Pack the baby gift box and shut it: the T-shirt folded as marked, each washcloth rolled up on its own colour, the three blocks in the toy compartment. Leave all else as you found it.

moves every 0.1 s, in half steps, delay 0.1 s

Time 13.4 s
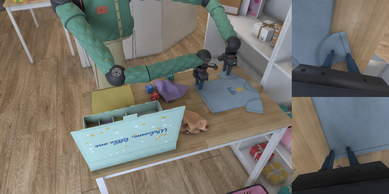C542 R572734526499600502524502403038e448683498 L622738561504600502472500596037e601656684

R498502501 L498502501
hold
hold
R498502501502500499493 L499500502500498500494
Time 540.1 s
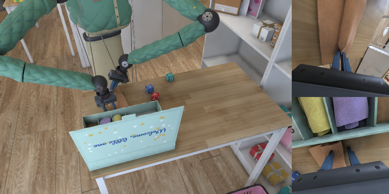C542 R434734478517599505405517476041e315628467 L432734524452587491416451475006e571631542

L503508503512500461500
L505508503512500461508
L507510504512500461500
L510510506510500462513e419464442
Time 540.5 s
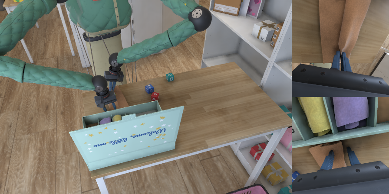C542 R434734478517598505405517476041e315628467 L433735524476597498407476473009e556621527

L510502506509500466500e428466452
L514500506508500471518e440472463
L519500507506500476500
L517494508503500482500
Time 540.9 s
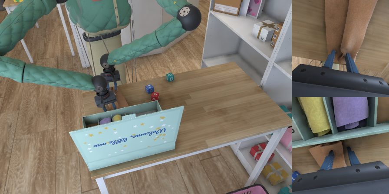C542 R434734478517598505405517476041e315628467 L435735525499600505404501472040e542614517

L512486507
L507478504
L503476503501500498500
L498478501
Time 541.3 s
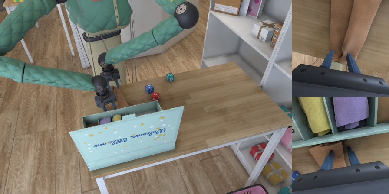C542 R434734478517598505405517476041e315628467 L437732526506600506404508472040e539611515

L492482500501500496500
L482486497501500496500
L471488494501500496500
L464490491501500496500e457494481
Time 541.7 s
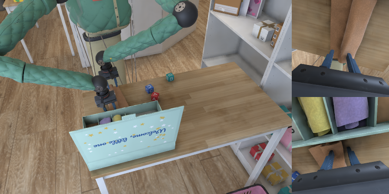C542 R434734478517598505405517476041e315628467 L435729525509599507405510472040e536609514

L457492489501500496500
L464494489501500496500
L482496497
hold
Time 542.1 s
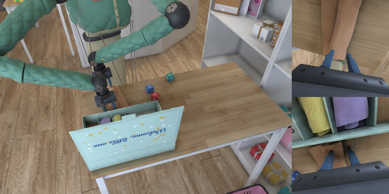C542 R434734478517598505405517476041e315628467 L427728522512599508405514472040e527608510

hold
hold
hold
L498512501501500498500
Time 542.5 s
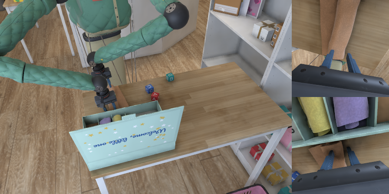C542 R434734478517599505405517476041e316628467 L427728522512599508405514472040e526608510

L496524499
L494528500501500496500
L498522499501500496500
L501520502
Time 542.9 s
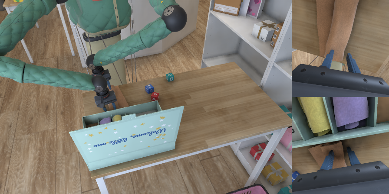C542 R434734478517598505405517476041e315628467 L426733522515598509405517472040e523612509

L501518502
L501516502
R499504502499500502483 L502512501500500500484
R505502505 L507506504e498502501
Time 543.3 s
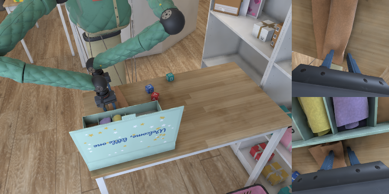C542 R434734478517598505405517476041e316628467 L426736521515598509406517472040e522615509

R512500507501500504474 L514502506498500501474
R517502508 L519504507
R517502508e526502489 L518504505
R512500507498500501495 L514504504500500500495
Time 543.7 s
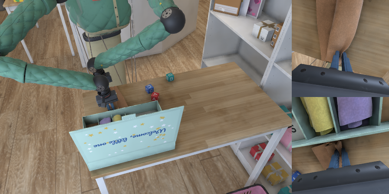C542 R436734479516599505404517476009e318628466 L428736522516598509406518472009e523613509

R507500504498500501495 L509504504500500500495
hold
hold
hold
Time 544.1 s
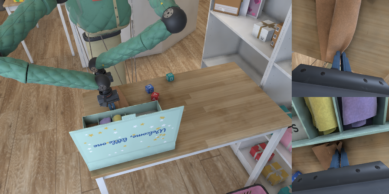C542 R437733479516599505404516476005e320628465 L429736522516598509406518472005e525613509

L503504503500500500490
hold
hold
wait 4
R503488503497500511500 L505488505496500514500
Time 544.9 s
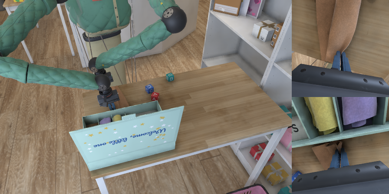C542 R437733479516599505404516476005e320628465 L429736522516598509406518472004e524613509

R505474505494500524500 L508474506491500527500
R512470507492500529500 L514468506491500534500
R516468506490500530500 L515468508491500534500e593496543
R515474508492500529500 L515472508492500531500
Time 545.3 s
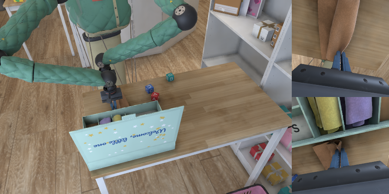C542 R439729479500600500403500476005e328626461 L431731523498600504404499472004e537612515

R512478507492500531500 L515476508492500531500
R517484508492500531500e599490476 L520482511490500532500
R525486508490500532500 L526486511491500534500
R530490510491500534500 L530490512491500534500
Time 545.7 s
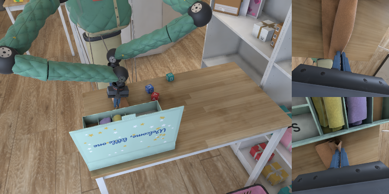C542 R443724480479598494405478476005e345623456 L435727524475597498407476473004e556614525

R532494512491500534500 L532494512490500532500e592524582
R530498510490500532500 L530500512490500532500e581524581
R526502509492500529500 L527506509490500532500
R521510507492500529500 L522514511492500529500
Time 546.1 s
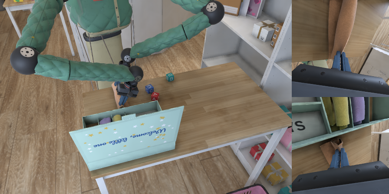C542 R450723482456589488413455479005e367624454 L441727526453588492415453475004e576620543

R519516507492500529500 L521520509492500529500
R517522508492500529500 L519526507492500529500
R515524508491500527500e596512515 L516528506493500527500
R510516506494500516500e567500510 L510518506495500518500
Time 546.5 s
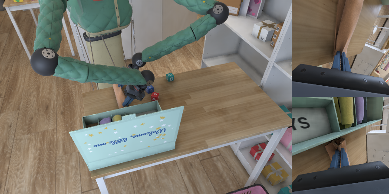C542 R455727484438577484425436482005e385628455 L446732527436576487427435478004e588630560

L503506503
R496498499500500500500
R494498500
hold
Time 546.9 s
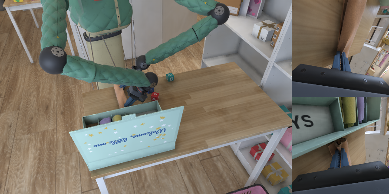C542 R457728484435573482429432483005e393627456 L447733527432572486431431480004e590633566

hold
L498498501
L496498501
hold
